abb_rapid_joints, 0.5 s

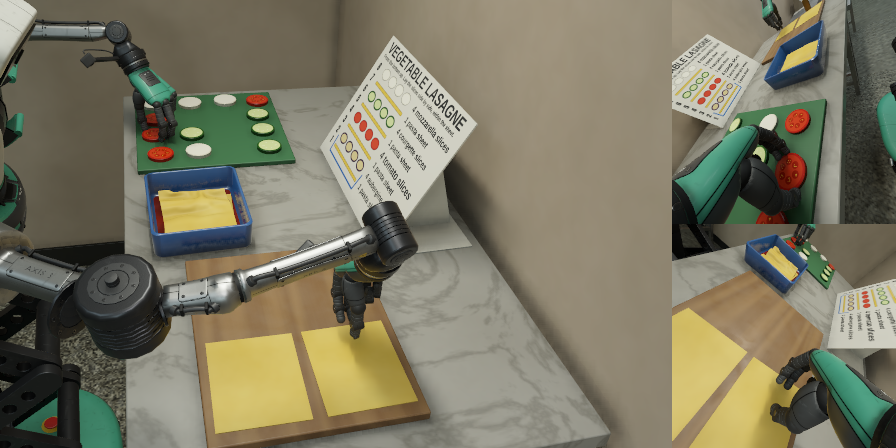R joints 102 47 -75 52 107 -96 -79, 611 -348 66, -1 -18 -98, 4 98 -18, 27, tips 15 26 124, 24 68 126, 6 68 126, -10 41 65, -21 39 59. L joints 98 108 -86 117 120 -63 -52, 395 392 27, 0 -1 -100, -59 80 -1, 47, tips 15 -15 124, 24 -77 125, 6 -76 125, -10 -40 63, -21 -40 56. Torso joints 161. Base. Camera 317 -1045 771, 28 77 -57, 95 -30 6
T_ROB_R: MoveAbsJ [102.1,46.7,-75.0,52.4,107.3,-96.0,-78.8], vmax, fine, tool0;
T_ROB_R: g_MoveTo 27.5;
T_ROB_R: Set_thumb [14.8,25.5,124.3];
T_ROB_R: Set_index [23.9,68.0,125.7];
T_ROB_R: Set_middle [6.2,68.0,125.8];
T_ROB_R: Set_ring [-10.3,40.7,65.4];
T_ROB_R: Set_little [-21.4,38.9,59.4];
T_ROB_L: MoveAbsJ [98.4,107.9,-85.8,116.6,120.1,-63.3,-52.1], vmax, fine, tool0;
T_ROB_L: g_MoveTo 47.0;
T_ROB_L: Set_thumb [14.8,-14.6,124.4];
T_ROB_L: Set_index [23.5,-77.0,125.1];
T_ROB_L: Set_middle [6.2,-76.3,124.9];
T_ROB_L: Set_ring [-9.9,-40.4,62.7];
T_ROB_L: Set_little [-21.0,-39.6,56.2];
Set_torso [161.4];
Set_base [0.0,0.0,0.0];

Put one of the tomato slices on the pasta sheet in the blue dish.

T_ROB_R: MoveAbsJ [102.1,46.7,-75.0,52.5,107.3,-96.0,-78.7], vmax, fine, tool0;
T_ROB_R: g_MoveTo 27.3;
T_ROB_R: Set_thumb [14.9,25.6,124.3];
T_ROB_R: Set_index [23.9,68.1,125.7];
T_ROB_R: Set_middle [6.3,68.0,125.8];
T_ROB_R: Set_ring [-10.3,40.7,65.0];
T_ROB_R: Set_little [-21.2,38.8,59.3];
T_ROB_L: MoveAbsJ [99.3,107.8,-83.0,116.3,120.8,-66.2,-50.4], vmax, fine, tool0;
T_ROB_L: g_MoveTo 29.7;
T_ROB_L: Set_thumb [15.1,-22.8,123.5];
T_ROB_L: Set_index [23.8,-71.9,124.5];
T_ROB_L: Set_middle [6.2,-71.6,124.3];
T_ROB_L: Set_ring [-9.8,-41.4,57.8];
T_ROB_L: Set_little [-20.8,-40.2,52.7];
Set_base [0.1,-0.1,0.0];
